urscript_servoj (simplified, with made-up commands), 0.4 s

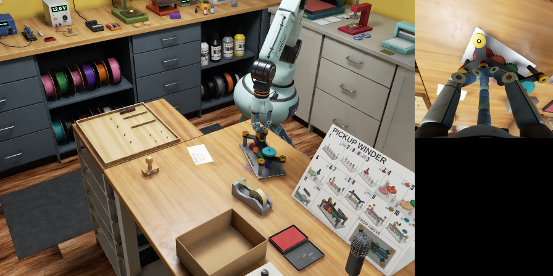R joints 83 27 108 15 44 -47, 44 -474 915, 2 -1 -100, 68 -73 2, 0, tips 0 -5 147, 6 3 147, -5 4 147. Torso joints 233. Base. Camera 553 -1809 1824, -40 72 -56, 87 49 1
servoj([1.4467, 0.4637, 1.8867, 0.2599, 0.7740, -0.8133])
rq_move(255)
set_thumb([0.000, -0.005, 0.147])
set_index([0.006, 0.003, 0.147])
set_middle([-0.005, 0.004, 0.147])
set_torso([0.233])
set_base([0.000, 0.000, 0.0000])

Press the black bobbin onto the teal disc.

servoj([1.4749, 0.4148, 1.8665, 0.2436, 0.8455, -0.8173])
rq_move(241)
set_thumb([0.000, 0.009, 0.139])
set_index([-0.012, -0.007, 0.135])
set_middle([0.013, -0.007, 0.135])
